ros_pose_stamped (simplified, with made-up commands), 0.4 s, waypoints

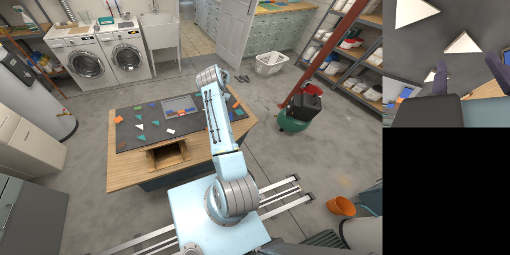R 655 -253 59, 1 0 -100, -69 -72 -1, 58. Base. Camera 10 161 743, 57 -19 -80, -32 -95 0
pose: {position: {x: 0.6552, y: -0.2532, z: 0.0589}, orientation: {x: -0.928, y: 0.374, z: -0.003, w: 0.002}}
gripper: {position: 0.0581}
base: {forward: 0.0000, left: 0.0000, turn_left: 0.000}

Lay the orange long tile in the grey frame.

pose: {position: {x: 0.6363, y: -0.3950, z: 0.0514}, orientation: {x: -0.865, y: 0.502, z: -0.002, w: 0.000}}
base: {forward: 0.0000, left: -0.0001, turn_left: 0.000}
